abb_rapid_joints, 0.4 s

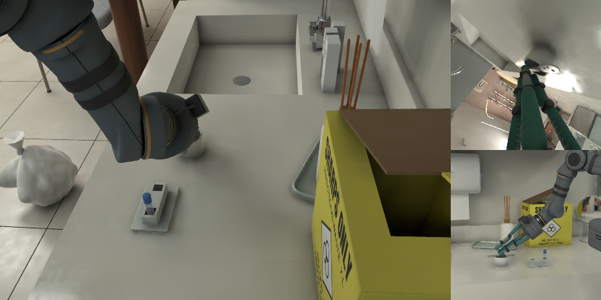R joints 30 -70 65 96 101 52 -83, 490 406 66, -1 82 -57, 0 -57 -82, 19. Torso joints 844. Base. Camera 663 -228 540, -12 75 -65, 99 11 -6
MoveAbsJ [30.5,-69.7,65.2,95.9,101.1,52.3,-82.6], vmax, fine, tool0;
g_MoveTo 18.7;
Set_torso [843.6];
Set_base [0.0,0.0,0.0];

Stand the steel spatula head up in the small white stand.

MoveAbsJ [30.2,-69.6,67.6,94.3,102.0,52.7,-84.0], vmax, fine, tool0;
